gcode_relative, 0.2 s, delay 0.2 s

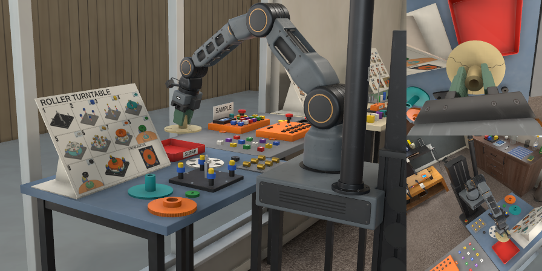R 625 -97 141, 27 -1 -96, -5 -100 -1, 29. Base. Camera -470 1409 496, 54 -81 -22, -83 -56 0

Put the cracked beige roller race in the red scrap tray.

G91 G1 X27.8 Y-13.6 Z-2.9 A-0.2 B0.0 C-3.0 S0.0
